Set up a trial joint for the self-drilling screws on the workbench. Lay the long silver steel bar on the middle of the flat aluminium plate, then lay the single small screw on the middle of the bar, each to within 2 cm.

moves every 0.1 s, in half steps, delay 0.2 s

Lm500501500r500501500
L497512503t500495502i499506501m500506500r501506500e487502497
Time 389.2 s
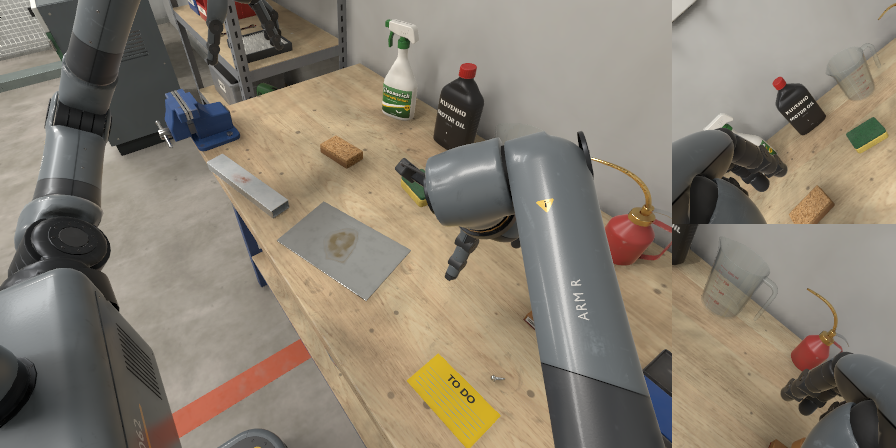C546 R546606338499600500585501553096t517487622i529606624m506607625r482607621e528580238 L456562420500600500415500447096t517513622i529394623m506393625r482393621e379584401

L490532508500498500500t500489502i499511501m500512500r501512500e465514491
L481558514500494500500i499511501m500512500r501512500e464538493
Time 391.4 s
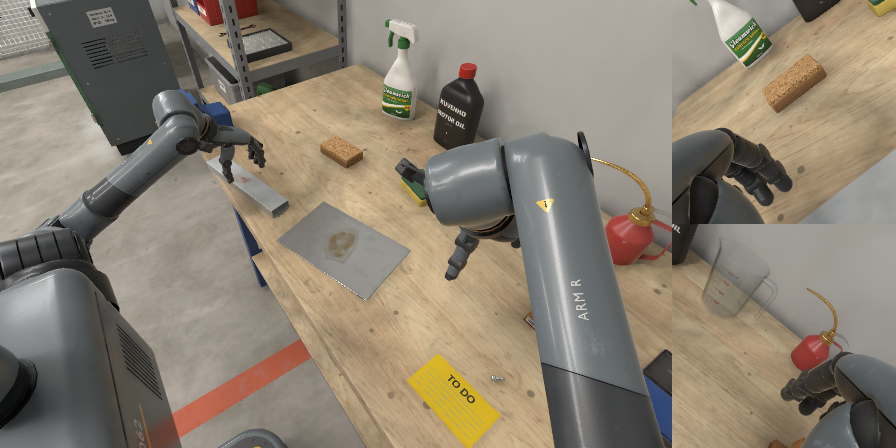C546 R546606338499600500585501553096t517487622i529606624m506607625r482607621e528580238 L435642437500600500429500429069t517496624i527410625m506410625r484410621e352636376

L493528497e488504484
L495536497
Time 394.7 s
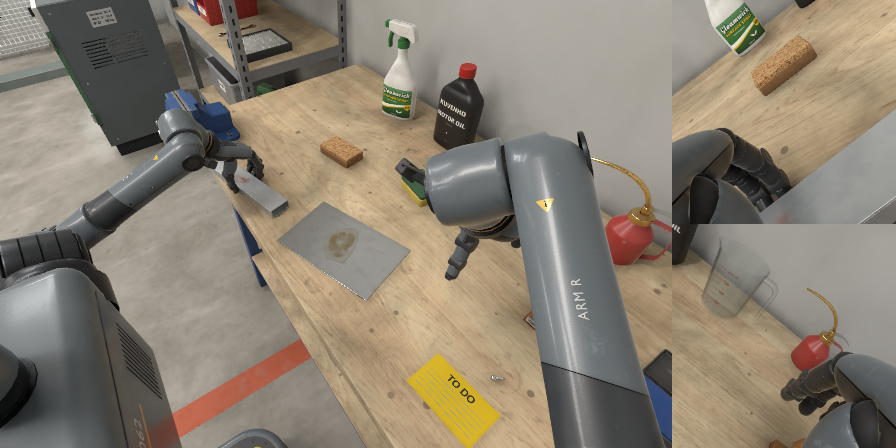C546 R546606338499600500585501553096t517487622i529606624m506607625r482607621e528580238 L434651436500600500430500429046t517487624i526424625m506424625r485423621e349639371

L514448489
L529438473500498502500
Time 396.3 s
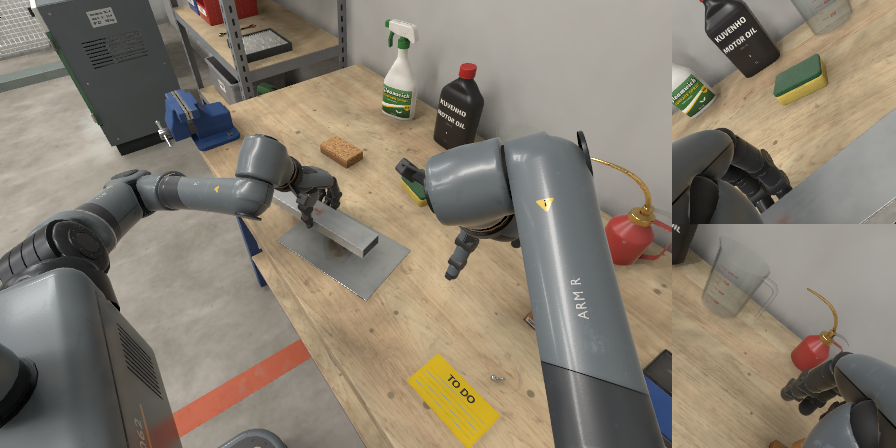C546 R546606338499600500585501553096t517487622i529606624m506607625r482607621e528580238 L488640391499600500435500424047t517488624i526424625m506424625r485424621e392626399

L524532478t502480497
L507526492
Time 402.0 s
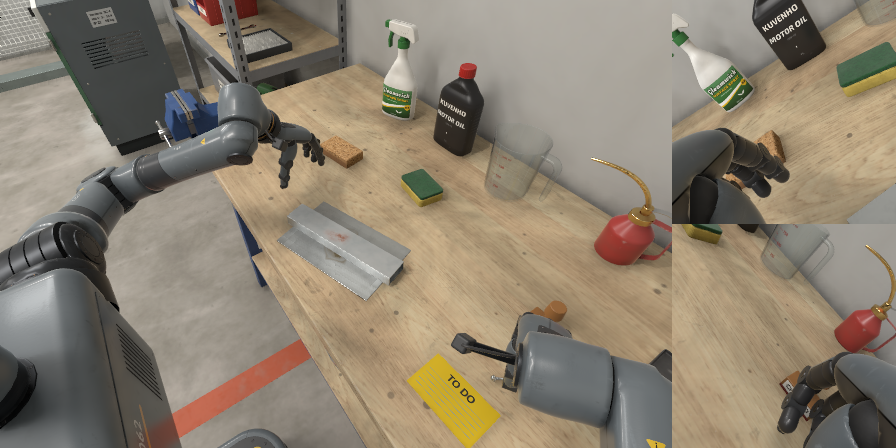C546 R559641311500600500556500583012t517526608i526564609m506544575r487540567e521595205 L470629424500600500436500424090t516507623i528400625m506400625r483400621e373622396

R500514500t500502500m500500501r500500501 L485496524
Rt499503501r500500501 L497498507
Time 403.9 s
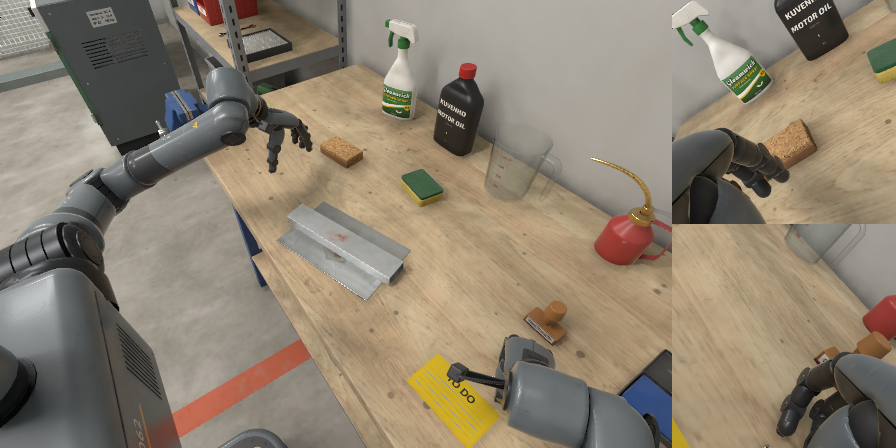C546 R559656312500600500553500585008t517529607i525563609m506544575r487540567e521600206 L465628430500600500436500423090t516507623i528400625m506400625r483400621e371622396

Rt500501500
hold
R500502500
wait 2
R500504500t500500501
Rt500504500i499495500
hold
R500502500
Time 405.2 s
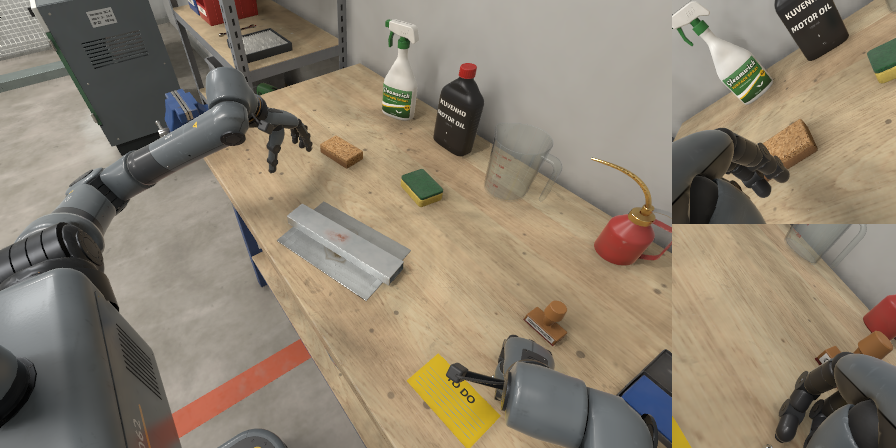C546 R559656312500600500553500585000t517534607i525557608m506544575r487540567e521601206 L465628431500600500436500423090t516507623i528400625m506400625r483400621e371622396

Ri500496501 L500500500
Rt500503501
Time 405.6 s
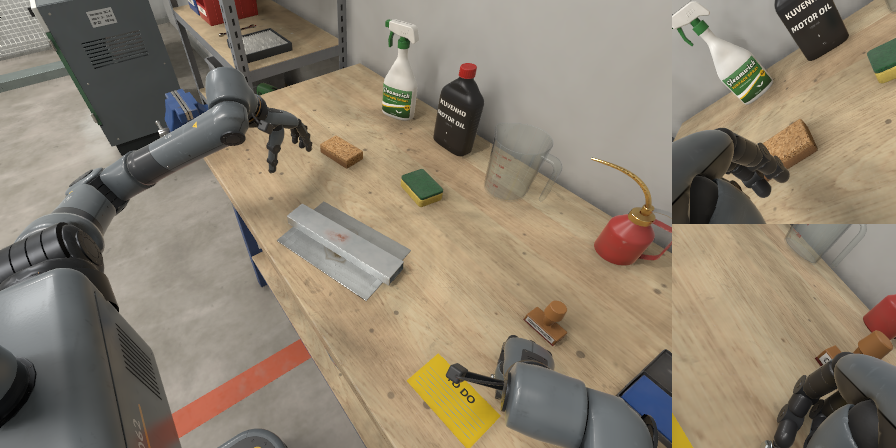C546 R559656312500600500553500585000t517537607i524552609m506544575r487540567e521600206 L465628430500600500436500423090t516507623i528400625m506400625r483400621e371622396

Rt501501499i500497498m500500498r500500498
R500504500t501502498i500496497m500500497r500500497
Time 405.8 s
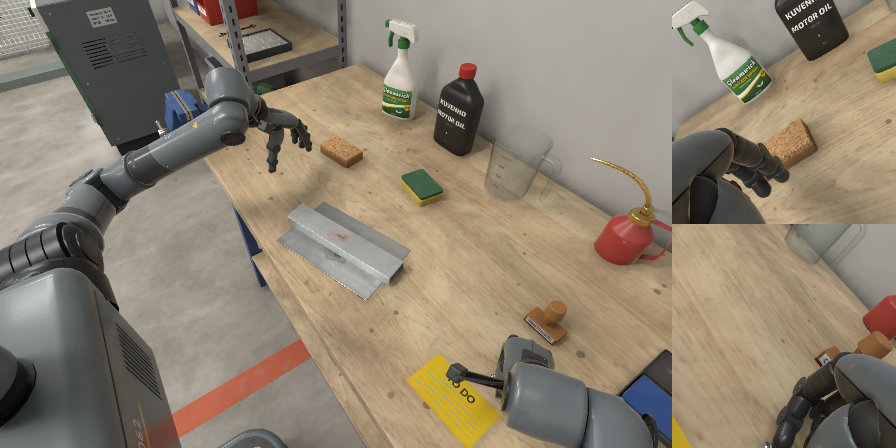C546 R559656312500600500553500585000t517538608i524552609m506544575r487540567e521600206 L465628430500600500436500423090t516507623i528400625m506400625r483400621e371622395

hold
Rm500500497r500500497
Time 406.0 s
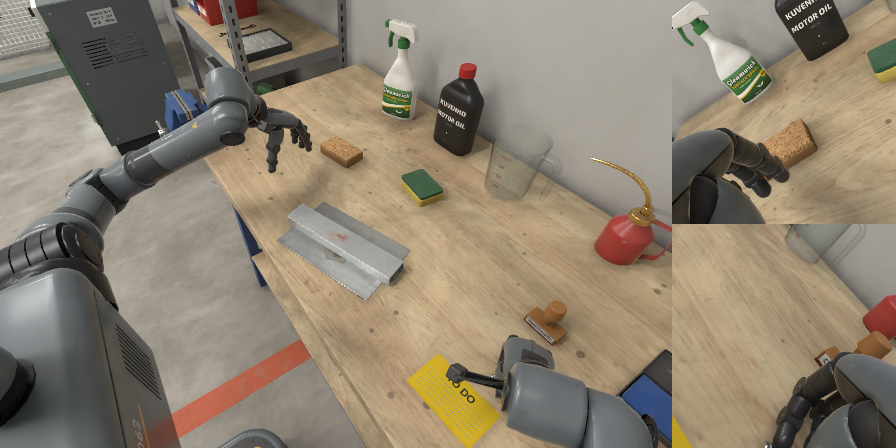C546 R559656312500600500553500585000t517537607i524551609m506544574r487540566e521601206 L465628430500600500436500423090t516507623i528400625m506400625r483400621e371622395

Rm500500497r500500497
Rm500500497
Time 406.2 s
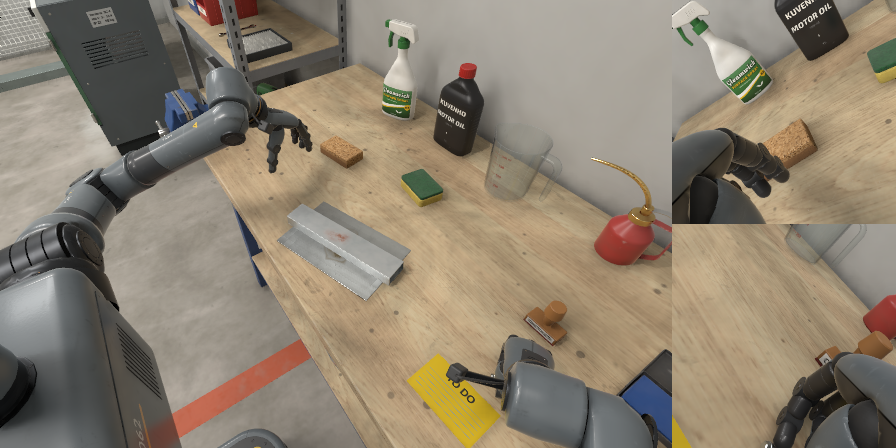C546 R559656312500600500553500585000t517537607i524551609m506544572r487540564e521601206 L465628431500600500436500423090t516507623i528400625m506400625r483400621e371622395

Rm500500497r500500497
hold
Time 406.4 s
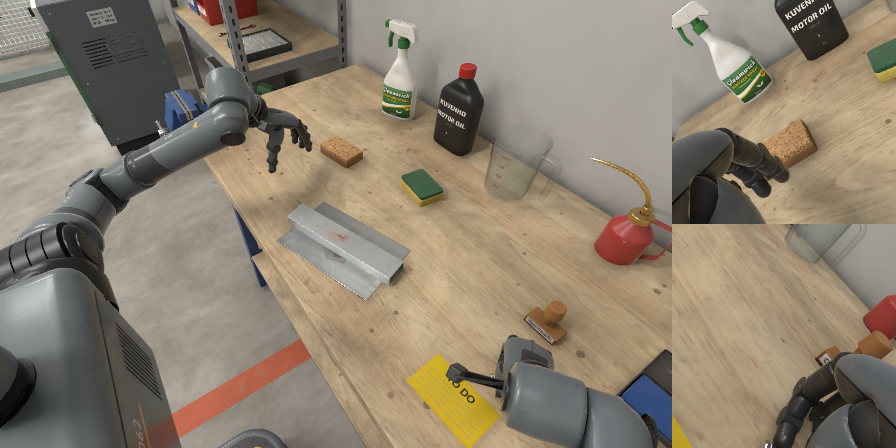C546 R559656312500600500553500585000t517537607i524551609m506544570r487540562e521601206 L465628430500600500436500423090t516507623i528400625m506400625r483400621e371622395

R500496500m500500497r500501498
R500490500
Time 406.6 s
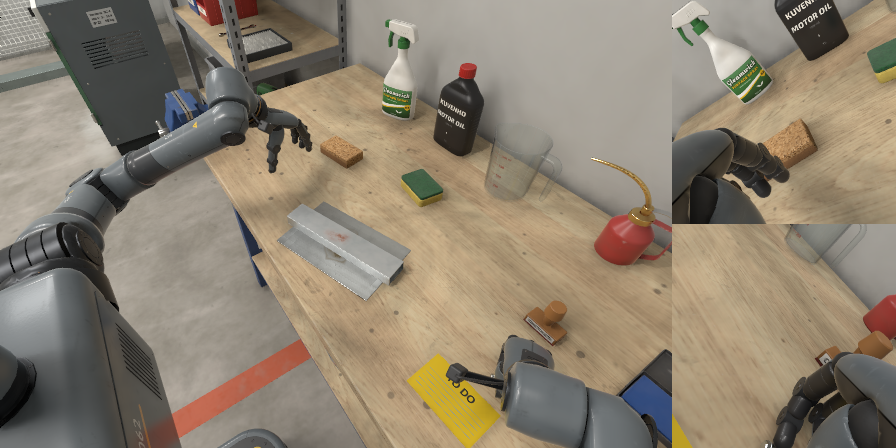C546 R559656312500600500553500585000t517537607i524551608m506544568r487540560e521601206 L465628431500600500436500423090t516507623i528400625m506400625r483400621e371622395

R500480500
R500474500t500503499m500501499r500501499
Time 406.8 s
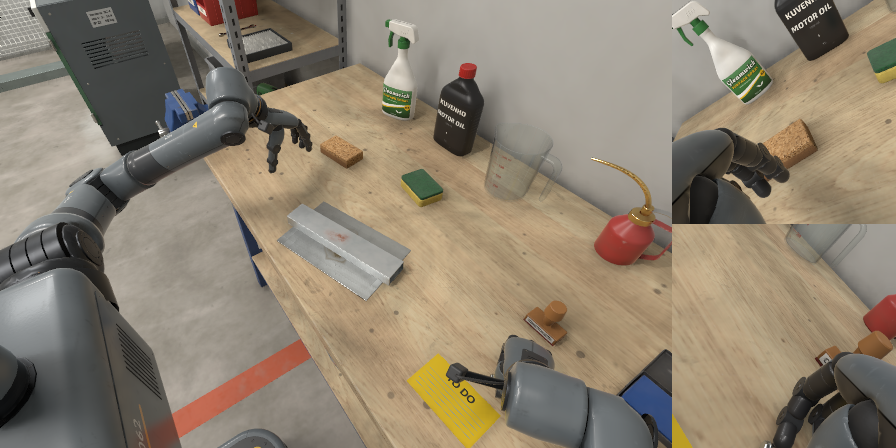C546 R559655312500600500553500585000t517537607i524551609m506544567r487541559e521600206 L465628431500600500436500423090t516507623i528400625m506400625r483400621e371622395

R500468500
R498460502500502500500
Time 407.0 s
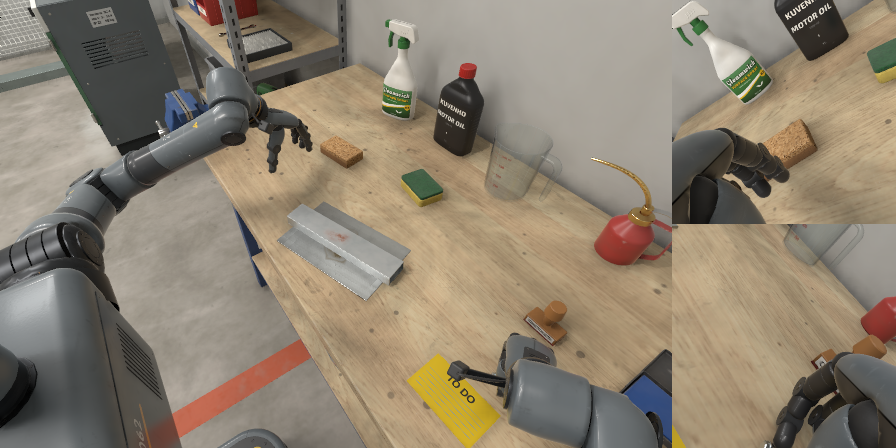C546 R559653312500600500553500585000t517537607i524551609m506544566r487541559e521599206 L465628430500600500436500423090t516507623i528400625m506400625r483400621e371622396

R488454513500504500500
R474454532500506500500
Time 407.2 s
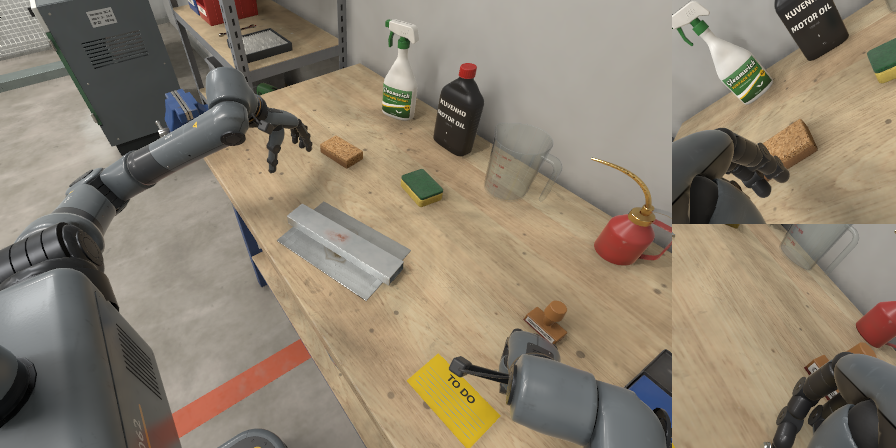C546 R559649312500600500554500584000t517538607i524551609m506545566r487542558e521598206 L465628430500600500436500423090t516507623i528400625m506400625r483400621e371622396

R456466552500506500500
R441484570500508500500
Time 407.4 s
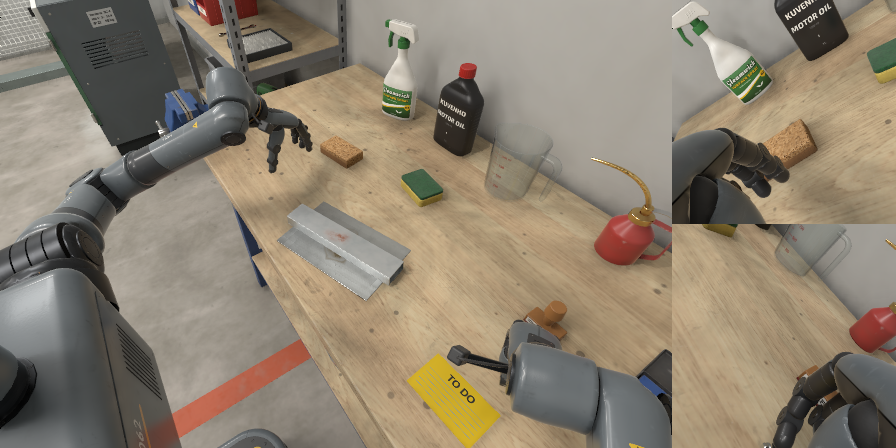C546 R556644315500600500556500583000t517538607i524551609m506545565r487542558e522596208 L465628430500600500436500423090t516507623i528400625m506400625r483400621e371622396

R433496580500508500500
R430500583500508500500
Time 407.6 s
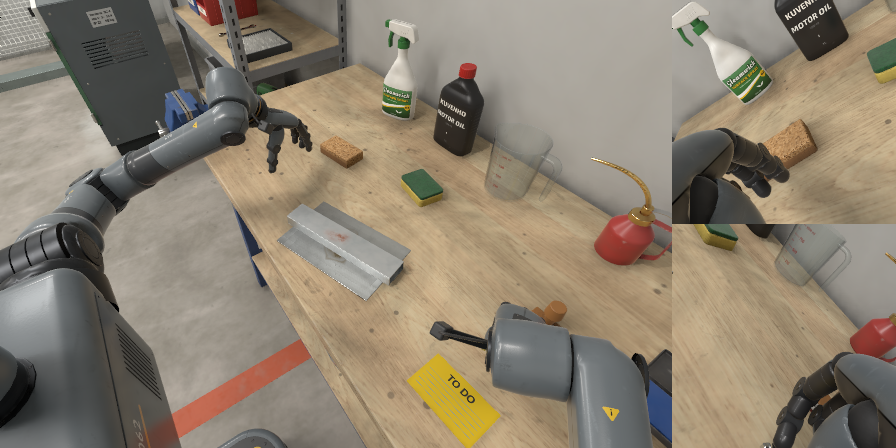C546 R550642322500600500558500582000t517538607i524551609m506545565r487542558e525596214 L465628430500600500436500423090t516507623i528400625m506400625r483400621e371622396

R430500583500508500500
R431500580500508498500
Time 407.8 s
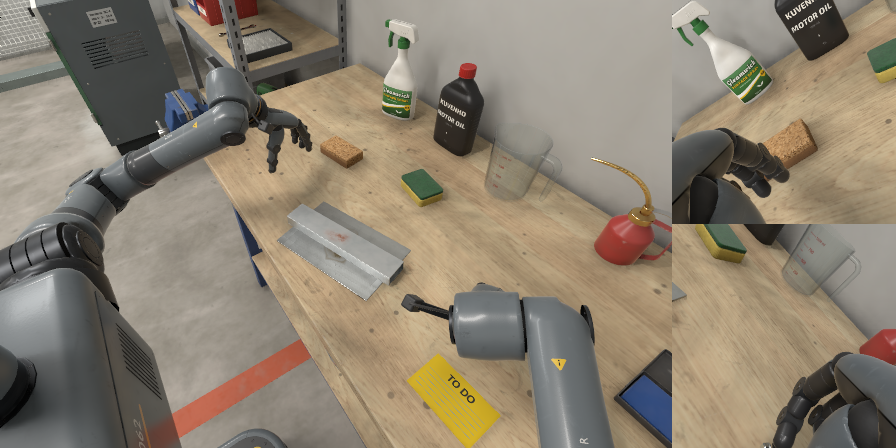C546 R542642331500600500560500580000t517538607i524551609m506545565r487542558e527597222 L465628431500600500436500423090t516507623i528400625m506400625r483400621e371622395

R431498580500508498500
R429498581502506500500
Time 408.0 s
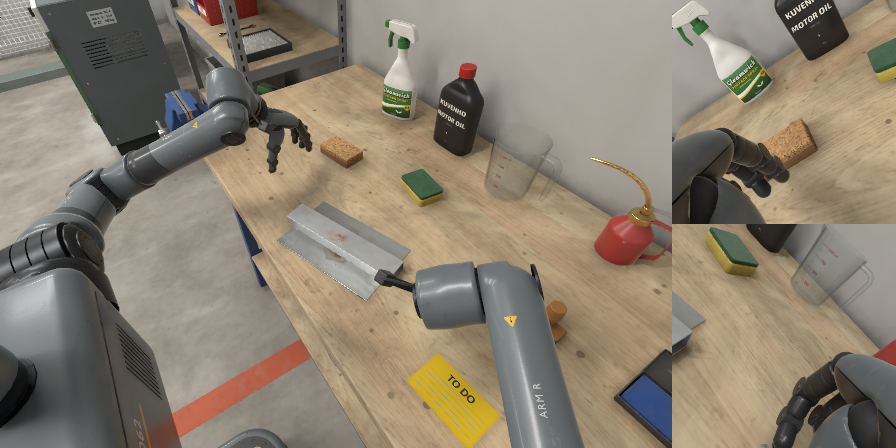C546 R535642340500600499563500578000t517538607i524551609m506545565r487542558e529598231 L465628431500600500436500423090t516507623i528400625m506400625r483400621e371622396

R431500580502506500500
R431500580500508500500
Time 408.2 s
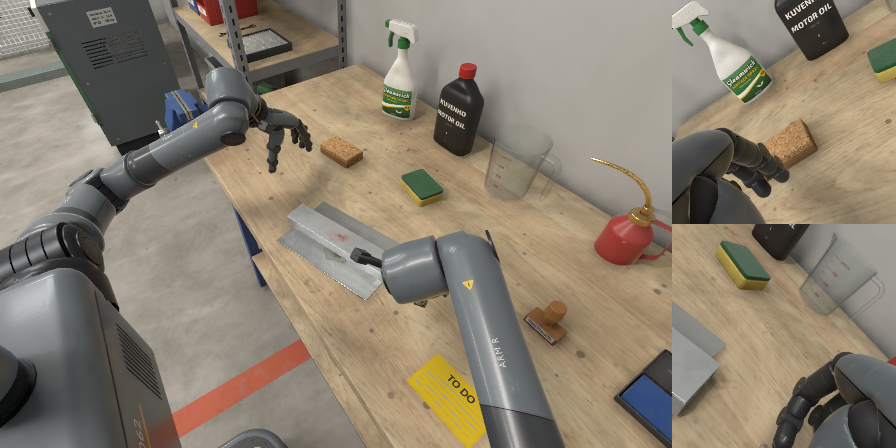C546 R527642349500600500565500576000t517538607i524551609m506545565r487542558e530598242 L465628431500600500436500423090t516507623i528400625m506400625r483400621e371622396

R431500580500508500500
R431498580502508500500
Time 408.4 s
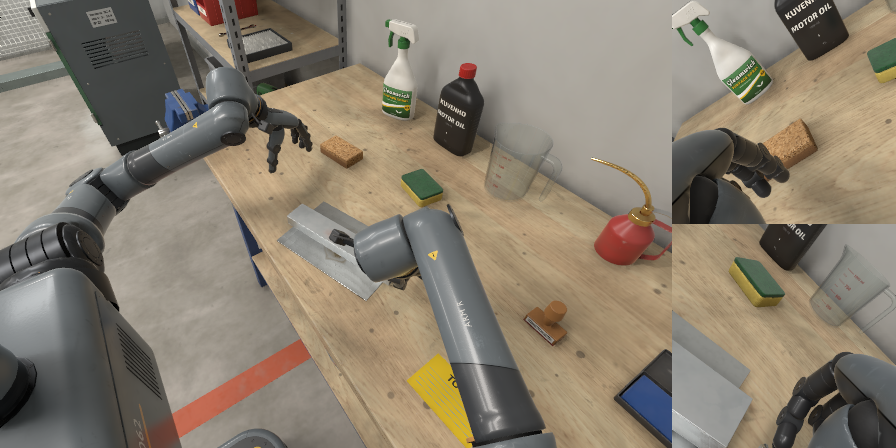C546 R520642357500600499567501574000t517538607i524551609m506545565r487542558e529598253 L465628430500600500436500423090t516507623i528400625m506400625r483400621e371622396

R431498580502508500500
R431498580502508500500
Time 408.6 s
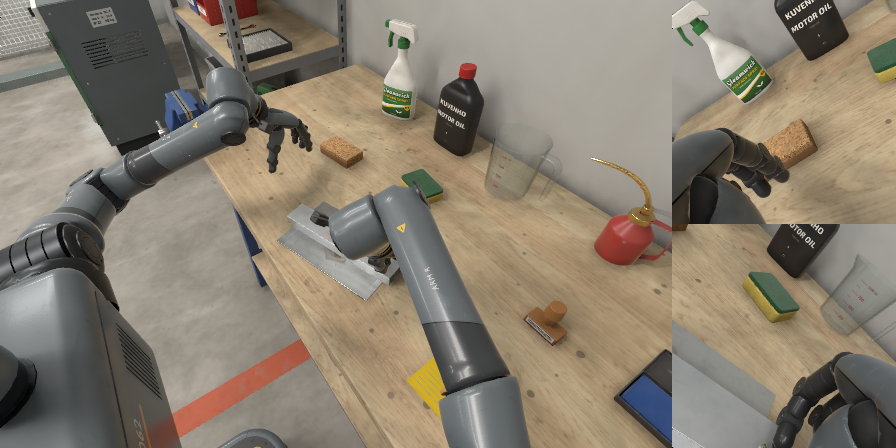C546 R512642366500600499569500572000t517538607i524551609m506545565r487542558e526597263 L465628431500600500436500423090t516507623i528400625m506400625r483400621e371622396

R436504573500506500500e455502585
R446512563500506500500
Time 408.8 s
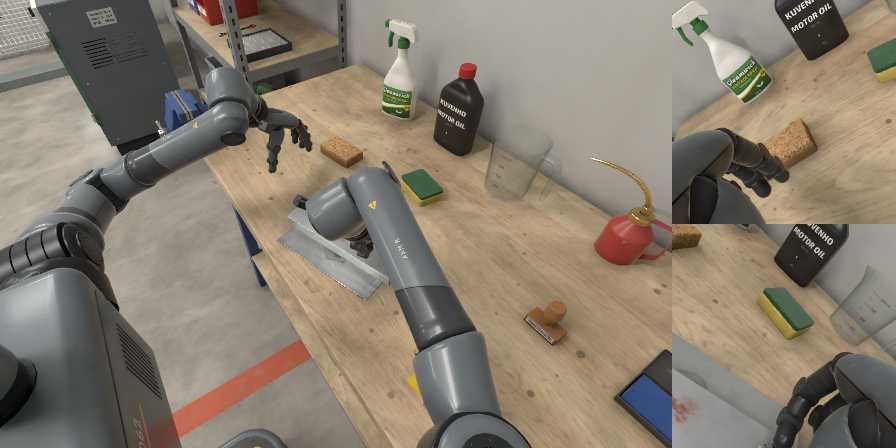C546 R505641375500600499572500570000t517538607i524551609m506545565r487542558e521596274 L465628431500600500436500423090t516507623i528400625m506400625r483400621e371622396

R462520543
R482526520502502500500
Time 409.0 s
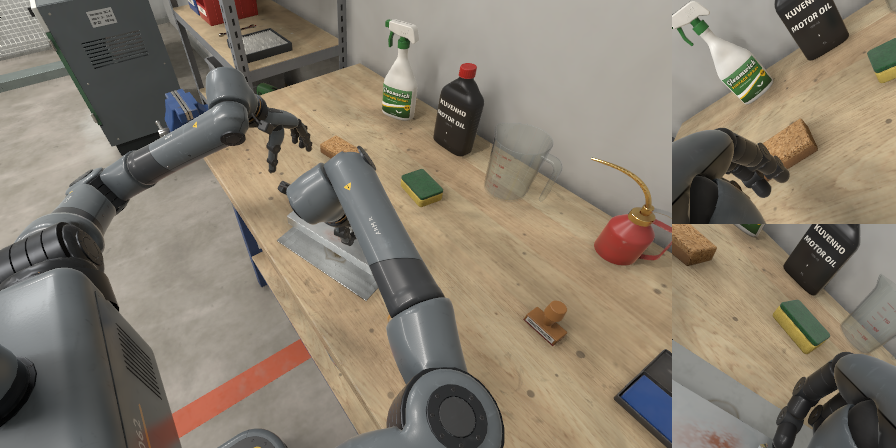C546 R499643382500600499573501568000t517538607i524551609m506545565r487542558e516597282 L465628431500600500436500423090t516507623i528400625m506400625r483400621e371622396

R495522505502502500500
R500512498
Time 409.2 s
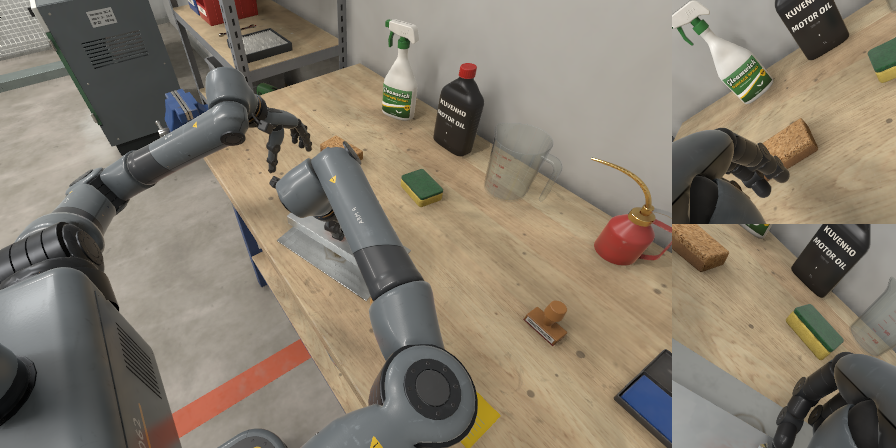C546 R496646385500600499574501567000t517538607i524551609m506545565r487542558e514598285 L465628431500600500436500423090t516507623i528400625m506400625r483400621e371622396

hold
hold
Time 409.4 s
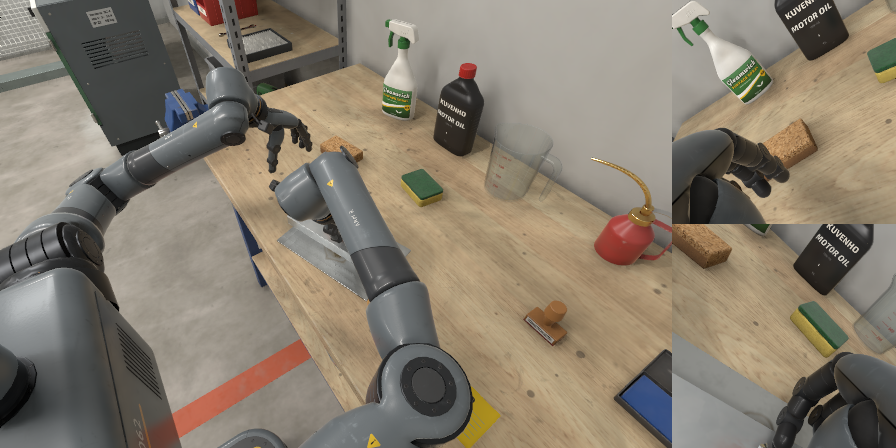C546 R496647385500600499574500567000t517538607i524551609m506545565r487542558e514598285 L465628430500600500436500423090t516507623i528400625m506400625r483400621e371622396

hold
R500500498
R499504496
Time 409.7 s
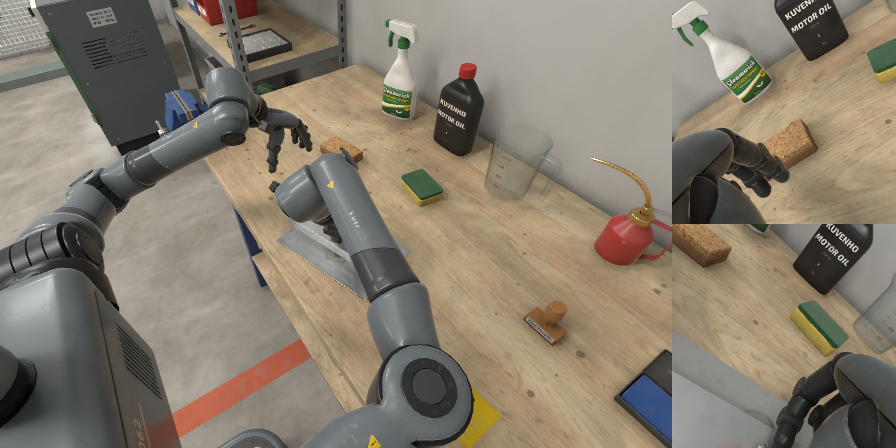C546 R496647385500600499574500567000t517538607i524551609m506545565r487542558e514598285 L465628431500600500436500423090t516507623i528400625m506400625r483400621e371622396

R497508497
R498508498
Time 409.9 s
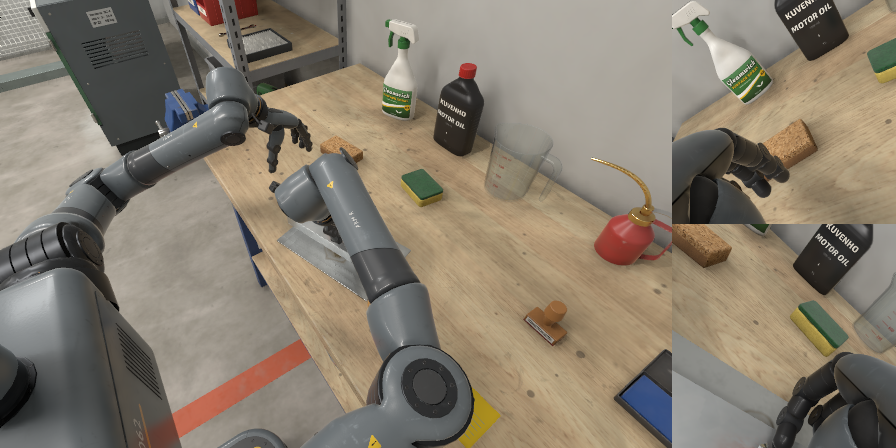C546 R496647384500600500574500567000t517538607i524551609m506545565r487542558e514599285 L465628431500600500436500423090t516507623i528400625m506400625r483400621e371622395

R500508500
R500510500
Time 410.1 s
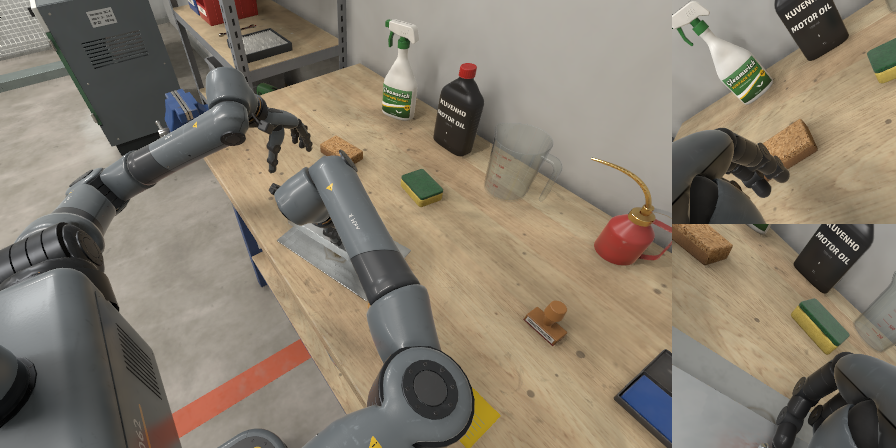C546 R496648384500600500574500567000t516538607i524551609m506545565r487542558e514599285 L465628431500600500436500423090t516507623i528400625m506400625r483400621e371622395

R500510500
R500500500
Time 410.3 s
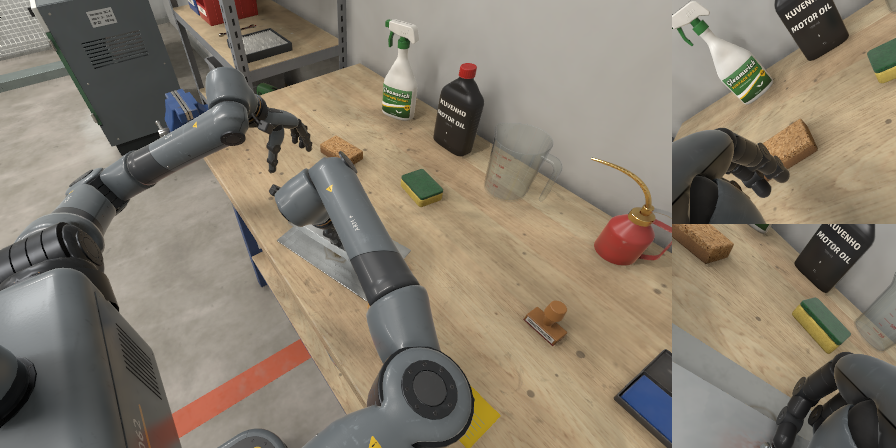C546 R496649384500600500574500567000t516538606i524551608m506545565r487542558e514599285 L465628430500600500436500423090t516507623i528400625m506400625r483400621e371622395

Rt503503500i500496498
hold
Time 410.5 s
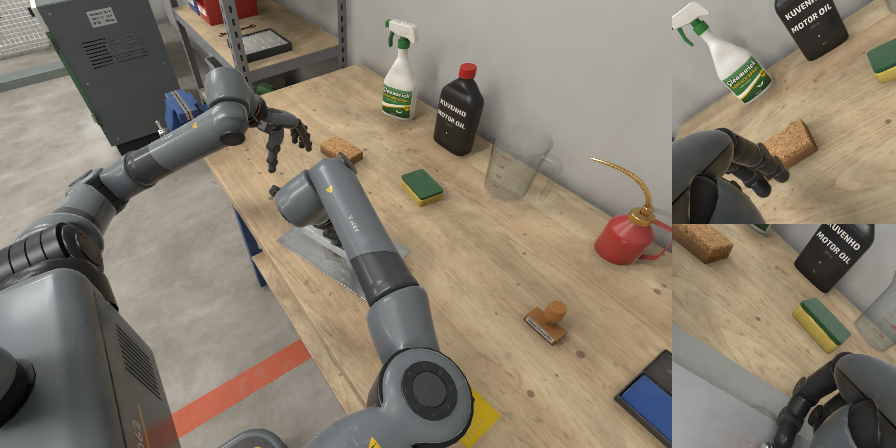C546 R496649384500600500574500567000t516538606i524551608m506545565r487542558e514599285 L465628430500600500436500423090t516507623i528400625m506400625r483400621e371622395

hold
hold
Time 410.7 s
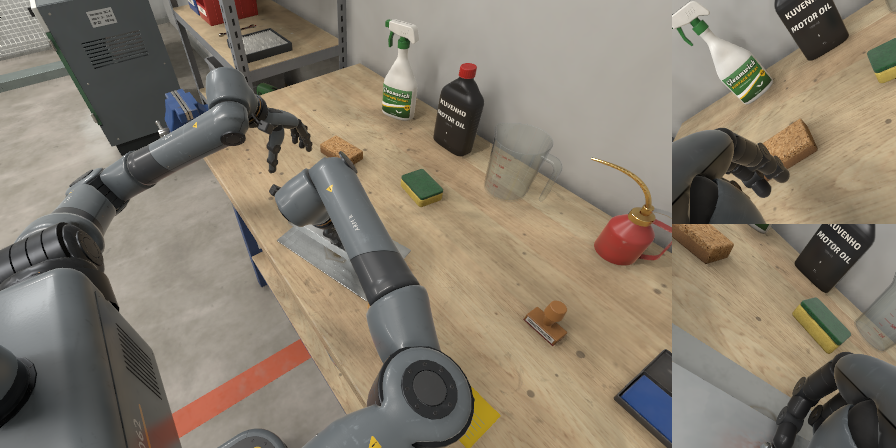C546 R496649384500600500574500567000t517538607i524551609m506545565r487542558e514599285 L465628431500600500436500423090t516507623i528400625m506400625r483400621e371622395

hold
Rt501501500i500498499
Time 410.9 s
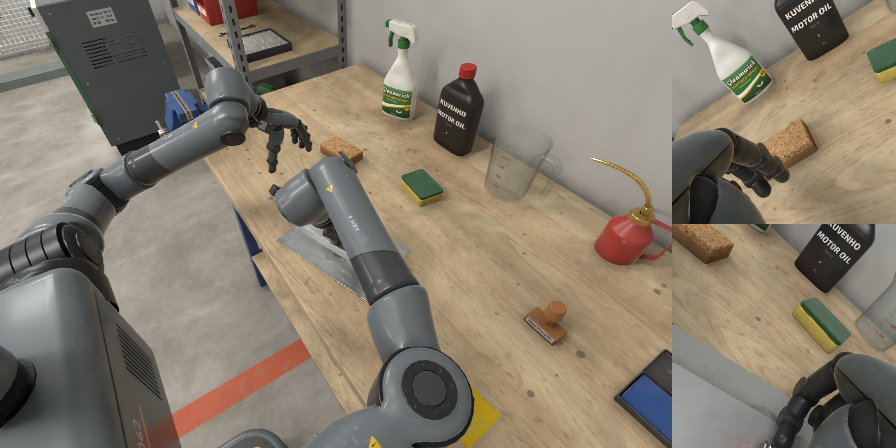C546 R496649384500600500574500567000t517538607i524551609m506545565r487542558e514599285 L465628430500600500436500423090t516507623i528400625m506400625r483400621e371622395

Rt500501500i500499500
Rt500499500i500501500
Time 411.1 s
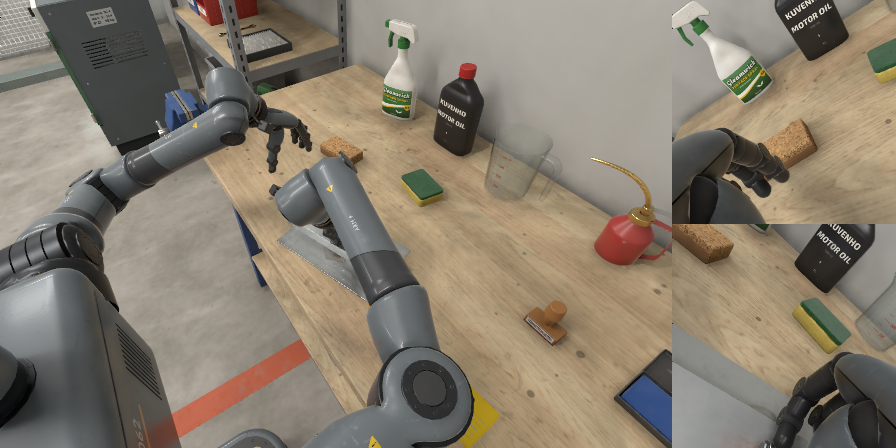C546 R496649384500600500574500567000t517538607i524551609m506545565r487542558e514599285 L465628430500600500436500423090t516507623i528400625m506400625r483400621e371622395

Rt500498500i500502500
Rt500497500i500503500
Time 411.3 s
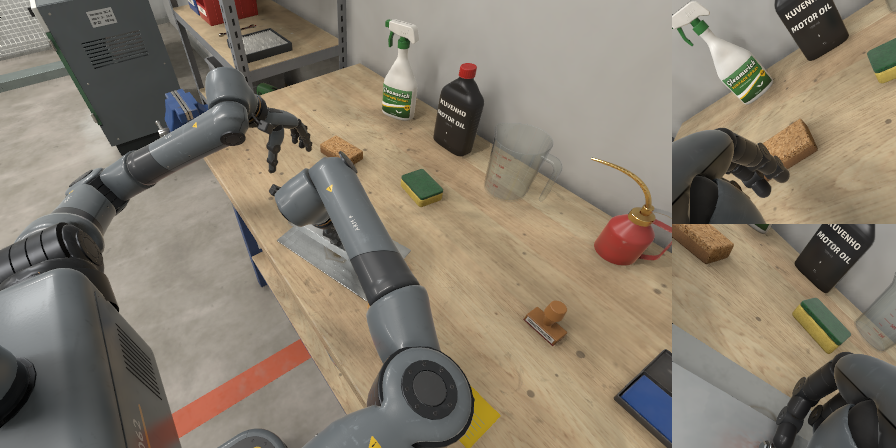C546 R496649384500600500574500567000t517537607i524551609m506545565r487542558e514599285 L465628430500600500436500423090t516507623i528400625m506400625r483400621e371622395

R500500500t500497500i500504500
Rt500490501i501512500m500499503r500499503
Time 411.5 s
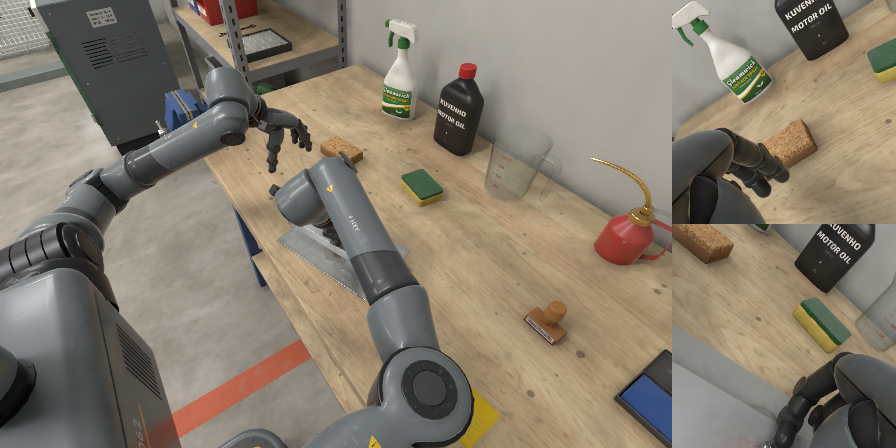C546 R496649384500600500574500567000t517536607i524552609m506545565r487542558e514599285 L465628431500600500436500423090t516507623i528400625m506400625r483400621e371622395

Rt500488501i501515500m500500505r500499505
Rt500489501i501512500m500500506r500499506
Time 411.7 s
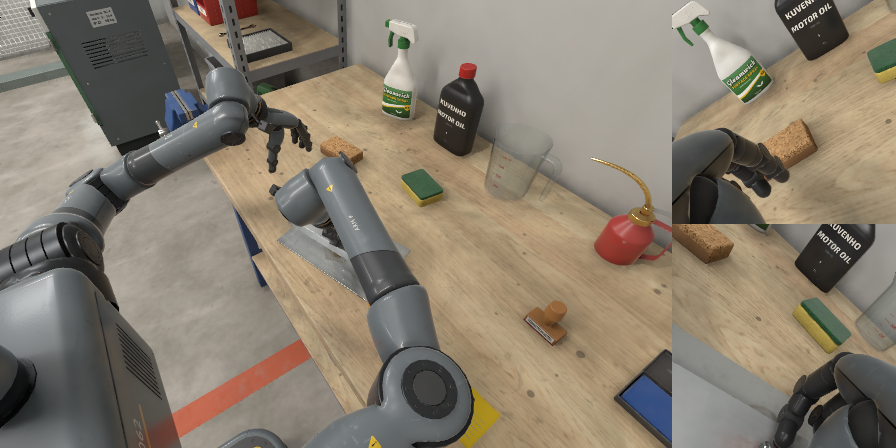C546 R496649384500600500574500567000t517533607i525556608m506545566r487542559e514599285 L465628431500600500436500423090t516507623i528400625m506400625r483400621e371622395

Rt500492500i500503500m500500506r500499505
R500494500
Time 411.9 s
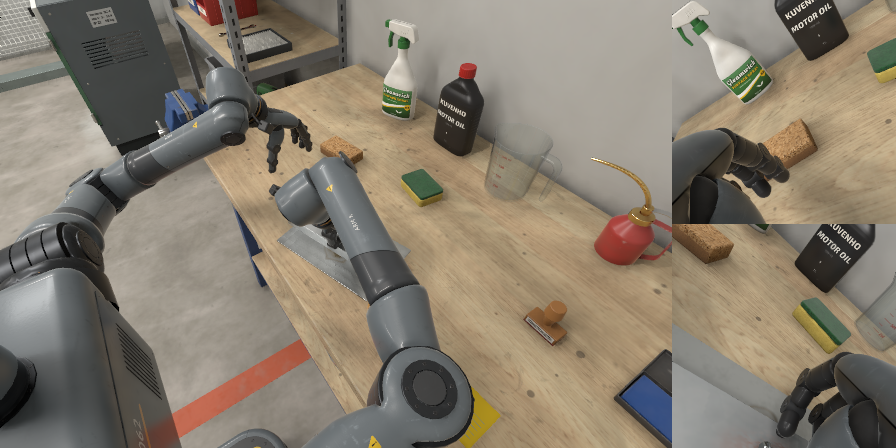C546 R496649384500600500574500567013t517526607i526566608m506544570r487541563e514599285 L465628431500600500436500423090t516507623i528400625m506400625r483400621e371622395

R500482500t501498500m500499503r500500502
R500466498t501493500i501508500
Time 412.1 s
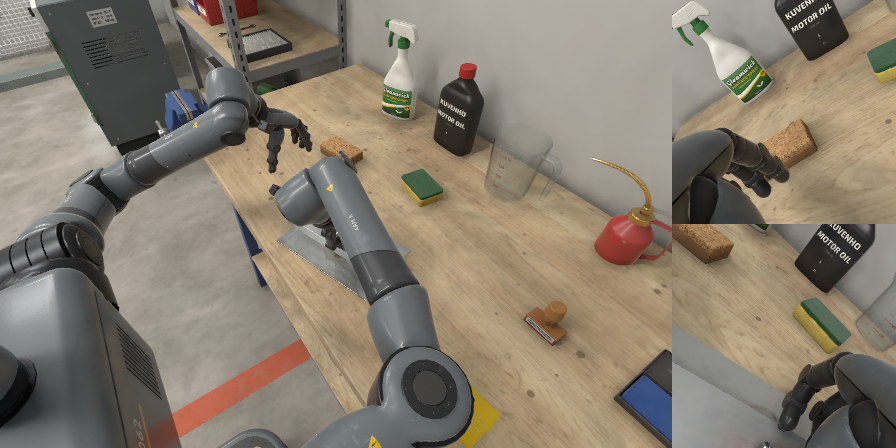C546 R496648384500600499574500567017t517522607i526566608m506544573r487540565e514599285 L465628431500600500436500423090t516507623i528400625m506400625r483400621e371622395

R502452498t500489505i501514502m500500501r500500501
R504440489t499492503
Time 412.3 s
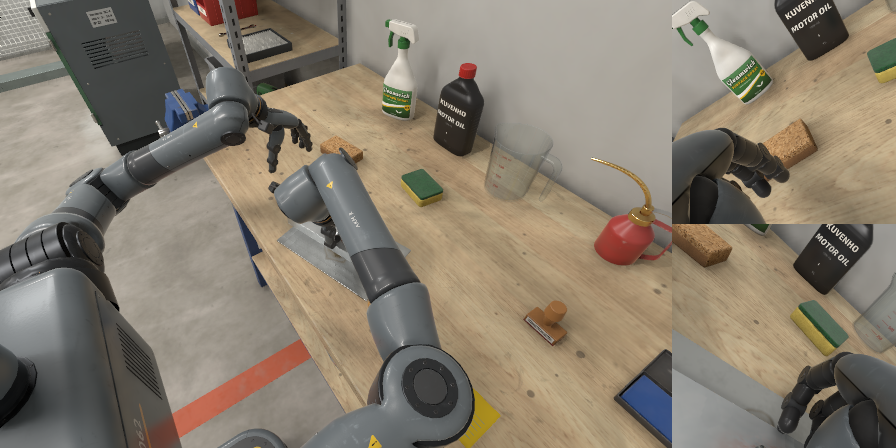C546 R496645384500600500574500567018t518521607i526566609m506544574r487540566e514597285 L465628431500600500436500423090t516507623i528400625m506400625r483400621e371622395

R511432475t500497501
R521434457
